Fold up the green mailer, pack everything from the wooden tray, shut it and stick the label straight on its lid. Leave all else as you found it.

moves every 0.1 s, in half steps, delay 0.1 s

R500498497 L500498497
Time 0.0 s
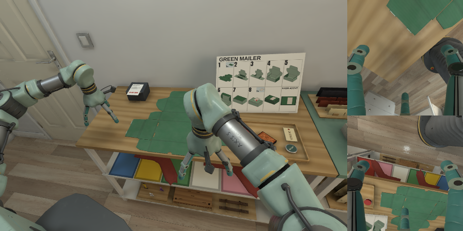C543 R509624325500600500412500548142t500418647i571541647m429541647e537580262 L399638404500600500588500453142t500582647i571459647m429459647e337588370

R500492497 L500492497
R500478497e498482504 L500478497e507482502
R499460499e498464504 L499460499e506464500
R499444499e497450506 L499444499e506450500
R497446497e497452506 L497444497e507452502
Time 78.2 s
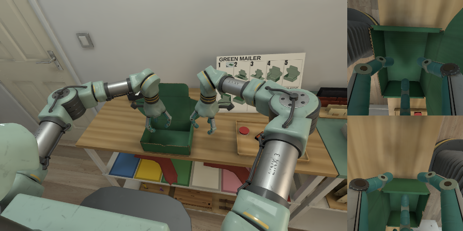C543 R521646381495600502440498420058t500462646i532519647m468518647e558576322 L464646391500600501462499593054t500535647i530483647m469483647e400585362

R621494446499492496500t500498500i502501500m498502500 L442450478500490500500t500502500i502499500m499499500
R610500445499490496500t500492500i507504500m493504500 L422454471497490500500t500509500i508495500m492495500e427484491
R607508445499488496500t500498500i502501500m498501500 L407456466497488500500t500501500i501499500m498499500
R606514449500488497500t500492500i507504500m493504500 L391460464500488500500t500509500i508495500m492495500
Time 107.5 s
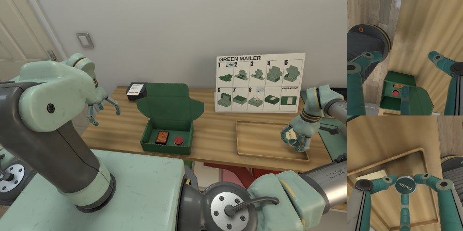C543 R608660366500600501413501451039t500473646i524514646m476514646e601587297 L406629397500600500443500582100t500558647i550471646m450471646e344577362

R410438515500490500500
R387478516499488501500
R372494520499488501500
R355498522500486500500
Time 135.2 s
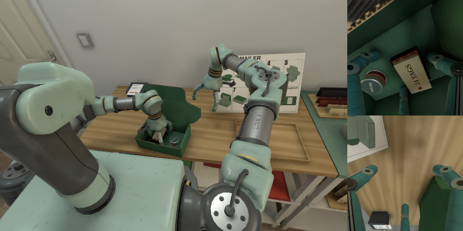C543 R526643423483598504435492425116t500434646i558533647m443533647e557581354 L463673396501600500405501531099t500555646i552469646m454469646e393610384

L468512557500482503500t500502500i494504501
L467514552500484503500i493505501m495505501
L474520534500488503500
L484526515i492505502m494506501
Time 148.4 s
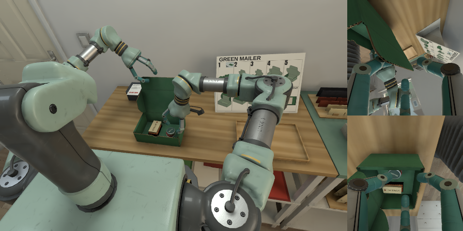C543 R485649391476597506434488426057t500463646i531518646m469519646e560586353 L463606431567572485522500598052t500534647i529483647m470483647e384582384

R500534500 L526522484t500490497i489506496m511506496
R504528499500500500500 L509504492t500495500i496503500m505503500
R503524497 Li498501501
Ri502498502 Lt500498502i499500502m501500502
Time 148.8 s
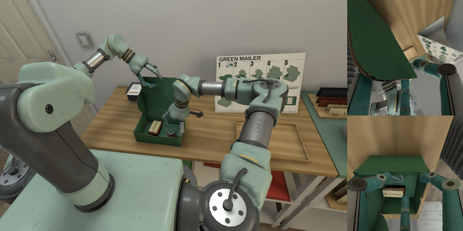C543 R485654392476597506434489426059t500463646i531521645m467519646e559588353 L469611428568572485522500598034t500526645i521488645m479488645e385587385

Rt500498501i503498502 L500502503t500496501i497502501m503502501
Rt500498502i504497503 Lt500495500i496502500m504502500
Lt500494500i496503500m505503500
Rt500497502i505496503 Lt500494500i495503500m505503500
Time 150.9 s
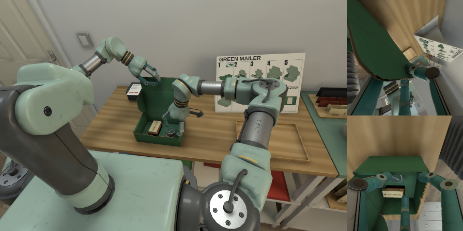C543 R485653391477597505433488427059t500462647i531519646m467519646e559588354 L468612427571570495523484596000t500509647i505494646m494496646e378590383

Rt500496501i513496502 L497522481571506473500
L498530483571506473500t500481489
Ri514496502 L501540486572506475500i484514487
L502550490572504478500m521509486
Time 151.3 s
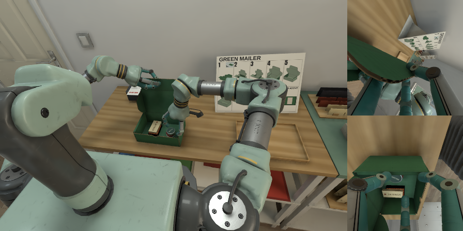C543 R485653391477597506433489427059t500461647i531519646m467519646e559588354 L467613424582553521520439577001t500511648i501494644m492499645e363604376

L503562494569502480500
Ri515497503 L506572497563500483500i487511489
Rt500497501 L506572503547500489500
L505560506529500493500
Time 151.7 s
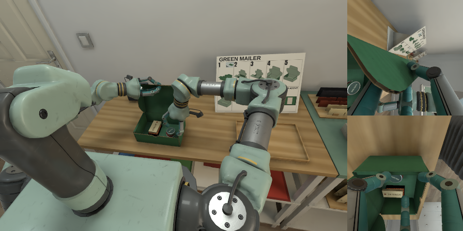C543 R485653391477597506433489427060t500461647i531518646m467519646e559588354 L467620423589526538510409540000t500513648i501498643m491500645e356620367

Rt500497501i516498503 L507550513519500497500
Ri516498502 L506544516511500498500e509518495
Rt500497501 L507530513507498499500e507508499
Ri517498502 Le504502502
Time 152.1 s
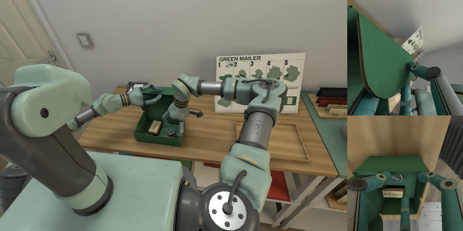C543 R485653391477597505433488427059t500461647i532519646m467519646e559588354 L468628425590515541506403524000t500512648i503498644m493497646e356627363

Rt500497501
L503512500
Ri518498502
L501508499494500503500
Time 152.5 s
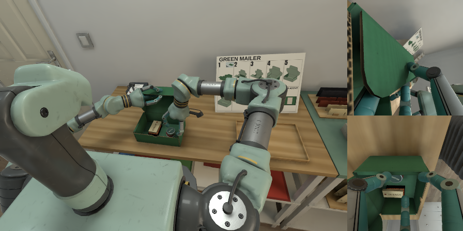C543 R485653391477597506433489427059t500462647i532519646m467519646e559588354 L468629426590514542505403522000t500512648i504498644m493497646e357627364

L498484489474500507500
Ri519498502 L492454477451496512500
L490438474436496516500
L490442477434496517500t500483491i486508490m516509489
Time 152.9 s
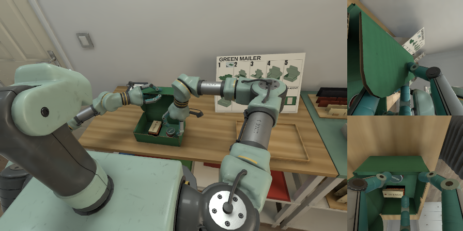C543 R485653392477597506433488427059t500462646i532519646m467519646e559588354 L467625424589523540508407535000t500511648i503498644m493496646e356623365

L494460484451498512500t500494497i495504496m507503496
R501520499i519499502 L498478491471500507500t500501500i501500500m500499500
R501496499 L499490496486500505500t500503500i502500500m499499500
R502468496501500501500t500493501i523501502m496502500 L496490496490500504500t500500499i500501500m501500500
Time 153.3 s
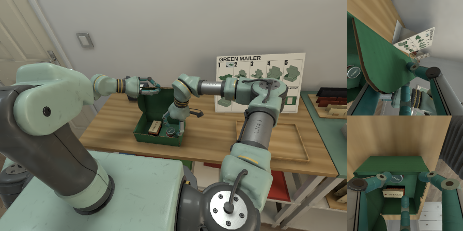C543 R485653392477597506433488427060t500462646i533519646m467519646e559588354 L466618420586541531514424563001t500512648i504497645m492496646e357613370

R509464462499512501500t500486500i527508499m489506500 L481478482487496507500t500501499i501500499m500499499
R518472419497526503500t500496499i501505499m495503500 L462462464483492511500t500502500i502499500m498498500
R522496382493534504500t500492499i495507498m490505500 L448452452479490516500t500511499i513493500m490494499
R519514376491534502500t500494499i492505499m491505500 L450450454479490519500t500505499i507497501m497498500
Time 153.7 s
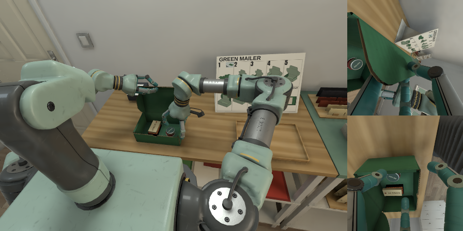C543 R486649386477597506427487432088t500451647i557523647m460523646e562586351 L462615418583547529515430570005t500514647i506496645m491495646e354608369

R497556408493524501500t500485500i503508500m485509501 L473440479476488533500t500507499i512494501m491495500
R474598448496516501500t500493500i498502500m496502500 L500428508472484550500t500501500i506497502m496497501
R466602490t500492500i505504500m493504500 L523432534471480560500t500509500i512493501m489493500
R475576515t500489500i510506500m489506500e471550516 L532452541470478565500t500503500i504498501m496497500
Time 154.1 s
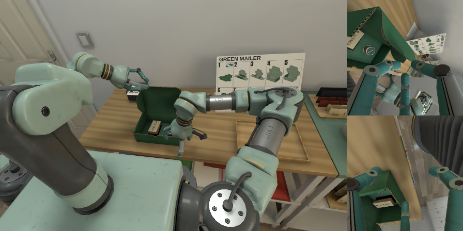C543 R486658368477597506417484447103t500440647i552530647m449530647e567594348 L456604414569567527521445581025t500522647i517490646m483490646e356592372

R488538519t500483500i517510500m482510500e478518512 L542478546472478564500t500510500i509495500m490495500
R495514507500500500500e491506505 L547498549473480563500t500503500i502499500m497499500
Rt500492500 L550520549476482554500t500510500i509495500m491495500
Rt500496500 L548532546480484546500t500515500i514492500m486492500
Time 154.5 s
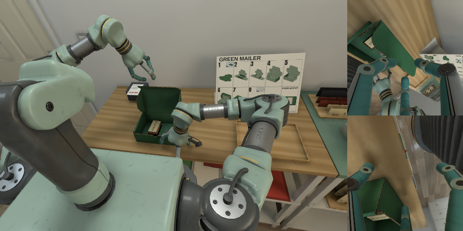C543 R482669371477597506416483448136t500425647i566538647m434538647e563600350 L462600423533593518526472592043t500531647i525486647m474485646e383567381

L545542543484486539500t500522500i520488500m480488500
Rt500499500 L538538536487490533500t500525500i523486500m477486500
Rt500501500 L525524521493494520500t500525500i524486500m476486500
Rt500501500 Li519489500m482490500
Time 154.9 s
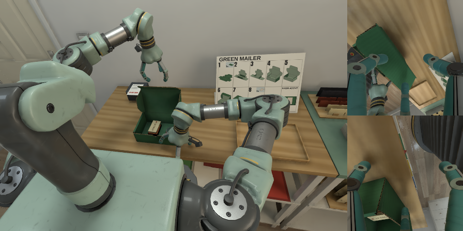C543 R483669371477597506416483448142t500420647i568539647m432539647e563600350 L470607431505600508523491597086t500552647i544475647m456474647e413561382

Lt500512499i511494499
L494498497
hold
Lt500501500
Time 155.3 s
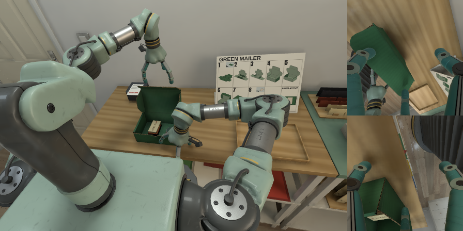C543 R483669370477597506416483448141t500422647i568539647m432539647e563600350 L471608432502600507522493597126t500571647i561465647m439465647e417561381

hold
L499498496t500499500
L496498493
hold
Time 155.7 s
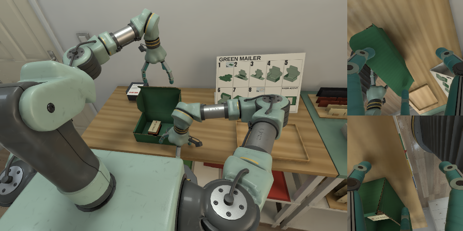C543 R483669371477597506416483448141t500422647i568539647m432539647e563600350 L471608432502600507522493597127t500572646i562464647m438465647e417561382

hold
hold
R501498501500498500500 L495512483500498500500
R503496506 L490526466
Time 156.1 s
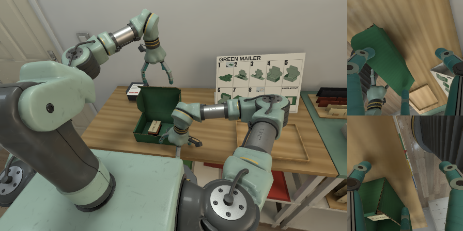C543 R483669371477597506416483448141t500422647i568539647m432539647e563600350 L471608432502600507522493597126t500571646i562464647m438465647e417561382

R503496506500498500500 L486532458499498501500
L486526458
L491526457497500500500
R507496493 L493528457496500501500m501499500
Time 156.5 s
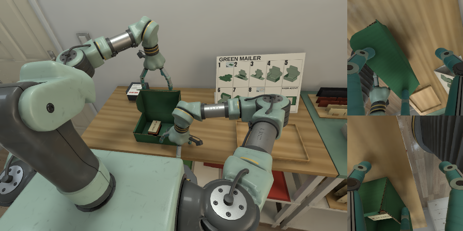C543 R483669372476597505417483447141t500422647i568539647m432539647e563600350 L469613426501600507520493598127t500571646i562464647m437465647e409563383

R544492474500498500500 L493530457493500501500
R588486454501496499500 L492530459493500501500
R631476456503490500500 L490530460493500501500
R647470477504482499500t500501500i499499500m501500500 L493530460491500502500
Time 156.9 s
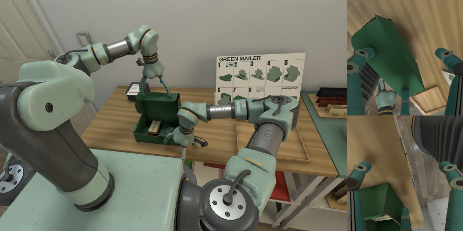C543 R491668368477597505418483446141t500422647i568539647m432539647e571599345 L467619418501600503520497598127t500571646i562464646m438464647e404566384

R620472509504478499500i500499500 L493530460491500502500
R578476540504476499500e530466464 L490530460491500502500i500499500
R541480577501478499500t500504501i495497502m505497502 L489530464493500501500
R526482609501480499500t500502500i498500500m502499500 L487530468490500501500
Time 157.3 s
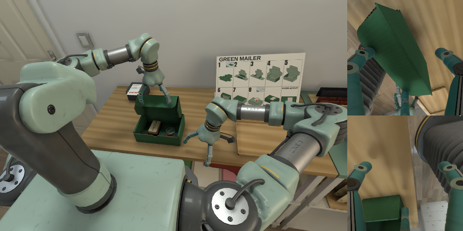C543 R514663368476597505425485435139t500422647i567538647m433539647e586593329 L466625410499600498520502598127t500571646i562464646m438464647e401570385

R524486636501482499500t500504501i494497502m505497502 L489532470490500501500
R526488650501482499500t500501499i500500499m500500499 L489530470491500502500
R526488650503482500500t500502501i497498501m503498501 L490536468493500501500
R522490640504482499500t500506502i491495502m509495502 L490538471493500501500t500499501
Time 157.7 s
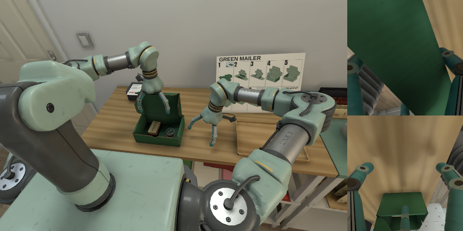C543 R519661392476597502434485426131t500426647i563536648m437537648e579590338 L464631405498600492520508598128t500572646i562464646m438464647e399574385

R499504620503482500500t500499500i501501500m499501500 L492536477493500501500
R474520602500482500500t500505500i494496501m506496501 L494532481493500501500
R437530582497484500500 L496526487
R394534556499486499500t500501500i499500500m500499500 L496522490496500501500
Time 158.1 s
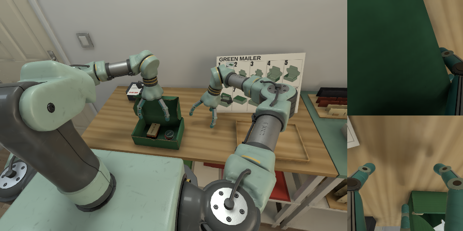C543 R520661416474597500444485419125t500428648i560535649m440535649e562591352 L463637401498599489520512597128t500573647i562464646m438464647e397579386

R384530533500488500500t500492499i508505498m492505498 Lt500497501m500501500
R420520514t500490498i511507497m489507497 Lt500496501i500501500
R471506504t500492499i509505498 L497518497t500495501
hold
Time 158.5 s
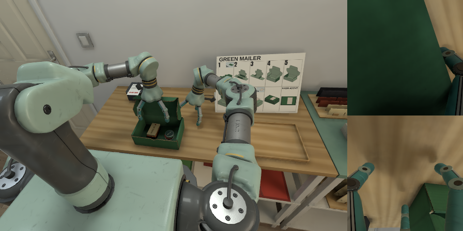C543 R503667424474597496450484415132t500425647i563537648m436537648e542596361 L463638400499600490521510597129t500574646i562464646m438464647e396579386

hold
Lt500495502m499500500
L496520493497500503500
L492526483510500499500t500494502
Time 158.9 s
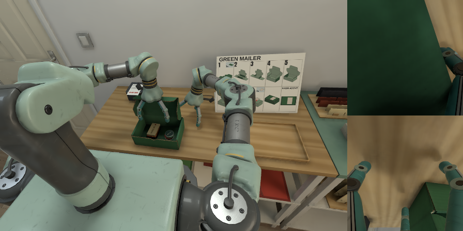C543 R502667424474597497450484415141t500421647i568539647m432539646e542596361 L463638400499600491521509597128t500573646i562465646m438464647e396580386

L491538473526500495500
L490548466537498493500i500500501
L490556463544498492500
L492560464549498491500
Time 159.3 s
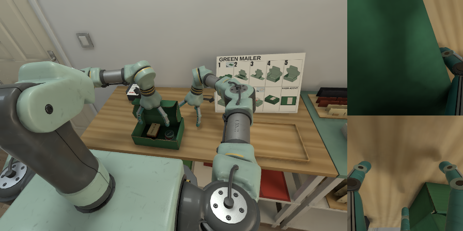C543 R502667424474597497450484415141t500421647i568539647m432539646e542596361 L462642397503599510521490597128t500572647i562465647m437464647e391582385

L494556473541498492500i499500500m500501500
L496546484530500494500
L497520497506500500500t500494502
L500484508474498507500t500493502m501500500
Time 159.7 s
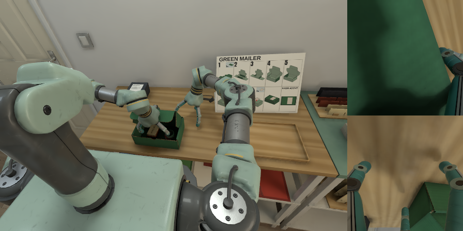C543 R502667424474597497450484415141t500421647i568539647m432539646e542596361 L461650393510591539519459589128t500573646i562464647m437464647e388586385

L501450513456498511500t500492502
L503424506453502511500t500491501
L500412497456502511500t500492501i501499499
L499402496451502512500
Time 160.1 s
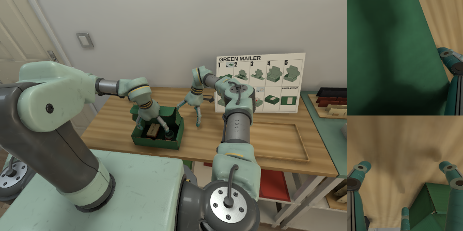C543 R502667425474597497450484415141t500421647i568539647m432539646e542596361 L461643394505597522520477595126t500570647i561464647m438464647e388582385

L499408499443500512500t500502500i501500500
L503422506436500513500t500505499
L507442513434500514500t500506499
L509460522437500514500
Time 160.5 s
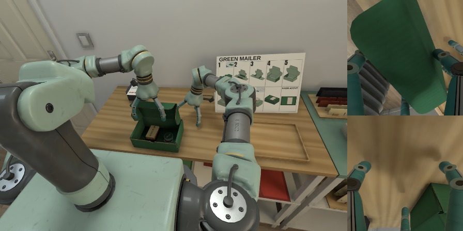C543 R502667424474597497450484415141t500421647i568539647m432539646e542596361 L461627393497599487521514597125t500568648i563464647m438464647e394571384

L508472523446500512500
L505482514467500506500
hold
hold
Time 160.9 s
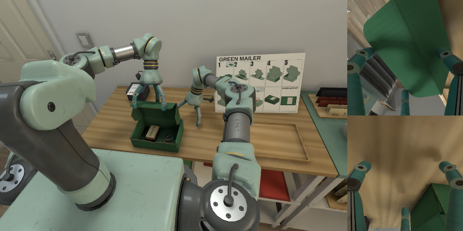C543 R502667425474597497450484415141t500421647i568539647m432539646e542596361 L462621396490588453519548586127t500572647i563464647m438464647e409567384

hold
hold
hold
R484500468500502500500 L502496511t500495500i496502500m504502500
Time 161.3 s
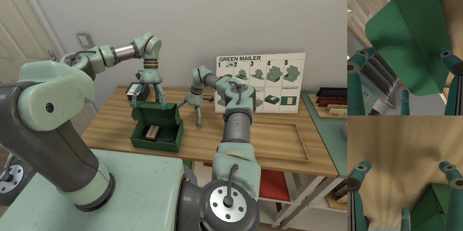C543 R502667425474597497450484415141t500421647i568539647m432539646e542596361 L462620396490588453519548585127t500572647i563464647m438464647e410567384

R473502441 L503492521503500500500t500494500i492504500m508504500
R473500432500502500500 L506488524504500499500i491505500m504502500
R481500447500502500500 L505490517504500499500t500493500m506504500
R489498470 L502494511504500499500t500492500i496502500
